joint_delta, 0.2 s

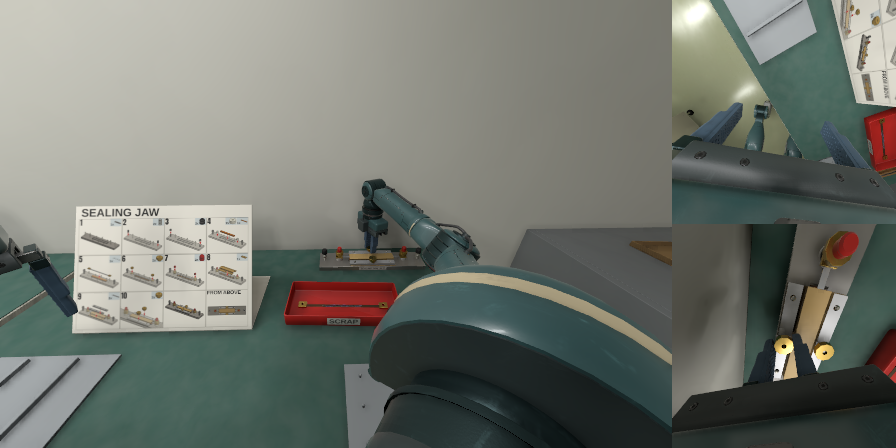R joints 37 67 -14 58 60 -101 91, 400 -654 876, -1 -1 -100, -90 43 1, 25. L joints 113 17 -92 79 -69 98 -117, 479 43 1088, 0 0 -100, 0 -100 0, 110. Torso joints 353. Base. Head -51 28. Camera 86 -71 1310, 55 -69 -47, -78 -63 0

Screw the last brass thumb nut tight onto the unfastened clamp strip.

R499485529495473486735510
